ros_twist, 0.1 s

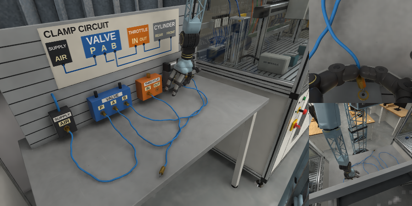R 555 -471 66, 14 -4 -99, 25 97 0, 0, tips 0 -14 159, 30 98 175, 0 8 162, -30 97 175. Base. Camera 60 429 555, 54 -67 -51, -80 -59 -6

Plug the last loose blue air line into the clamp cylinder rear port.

twist: {linear: {x: 0.000, y: 0.000, z: 0.000}, angular: {x: 0.00, y: 0.00, z: 0.00}}
gripper: {position: 0.001}
thumb: {thumb_x: 0.000, thumb_y: 0.000, thumb_z: 0.000}
index: {index_x: 0.000, index_y: -0.019, index_z: 0.006}
middle: {middle_x: 0.000, middle_y: 0.000, middle_z: 0.000}
ring: {ring_x: 0.000, ring_y: 0.000, ring_z: 0.000}
cmd_vel: {linear: {x: 0.000, y: 0.000}, angular: {z: 0.00}}
